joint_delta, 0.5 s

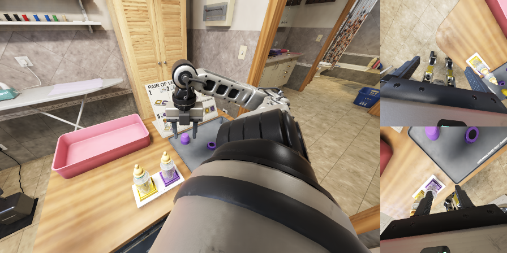R joints -35 72 52 138 -88 110 -83, 248 -368 201, 1 1 -100, -88 -48 -1, 55. L joints 113 22 -92 97 112 -94 76, 401 43 304, 0 0 -100, 0 -100 0, 110. Torso joints 482. Base. Head -63 39. Camera 79 -77 507, 36 -70 -62, -89 -45 0

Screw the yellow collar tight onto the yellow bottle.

R350305688406378542362507 L501500500500501499500500 B500500500
